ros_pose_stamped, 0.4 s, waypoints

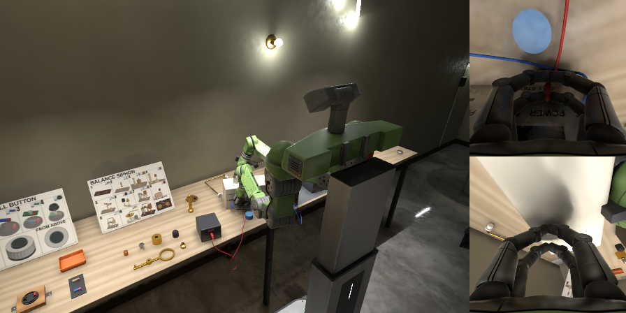R 670 34 170, 24 25 -94, -75 66 -1, 0, tips 17 -5 146, 18 4 145, -18 6 146, -18 -3 146. L 551 67 35, 9 -3 -100, 36 93 0, 0, tips 19 6 130, 18 -4 130, -18 -11 130, -18 11 130. Base. Camera -627 841 1085, 76 -46 -45, -52 -85 -1
right_pose: {position: {x: 0.6701, y: 0.0340, z: 0.1703}, orientation: {x: -0.409, y: 0.895, z: 0.067, w: 0.165}}
right_gripper: {position: 0.0000}
right_thumb: {thumb_x: 0.0172, thumb_y: -0.0047, thumb_z: 0.1456}
right_index: {index_x: 0.0184, index_y: 0.0044, index_z: 0.1452}
right_middle: {middle_x: -0.0184, middle_y: 0.0063, middle_z: 0.1459}
right_ring: {ring_x: -0.0184, ring_y: -0.0033, ring_z: 0.1461}
left_pose: {position: {x: 0.5510, y: 0.0667, z: 0.0353}, orientation: {x: 0.182, y: 0.982, z: -0.008, w: 0.045}}
left_gripper: {position: 0.0000}
left_thumb: {thumb_x: 0.0188, thumb_y: 0.0059, thumb_z: 0.1296}
left_index: {index_x: 0.0184, index_y: -0.0035, index_z: 0.1297}
left_middle: {middle_x: -0.0184, middle_y: -0.0109, middle_z: 0.1300}
left_ring: {ring_x: -0.0184, ring_y: 0.0108, ring_z: 0.1303}
base: {forward: 0.0000, left: 0.0000, turn_left: 0.000}

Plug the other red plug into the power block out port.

right_pose: {position: {x: 0.6680, y: 0.0337, z: 0.1520}, orientation: {x: -0.408, y: 0.896, z: 0.072, w: 0.159}}
right_thumb: {thumb_x: 0.0180, thumb_y: 0.0177, thumb_z: 0.1323}
right_index: {index_x: 0.0184, index_y: -0.0287, index_z: 0.1241}
right_middle: {middle_x: -0.0184, middle_y: -0.0242, middle_z: 0.1255}
right_ring: {ring_x: -0.0184, ring_y: 0.0279, ring_z: 0.1245}
left_pose: {position: {x: 0.5485, y: 0.0678, z: 0.0342}, orientation: {x: 0.182, y: 0.982, z: -0.008, w: 0.044}}
left_gripper: {position: 0.0005}
left_thumb: {thumb_x: 0.0188, thumb_y: 0.0027, thumb_z: 0.1280}
left_index: {index_x: 0.0184, index_y: 0.0030, index_z: 0.1265}
left_middle: {middle_x: -0.0184, middle_y: -0.0049, middle_z: 0.1268}
left_ring: {ring_x: -0.0184, ring_y: 0.0044, ring_z: 0.1271}
base: {forward: -0.0001, left: 0.0000, turn_left: 0.000}
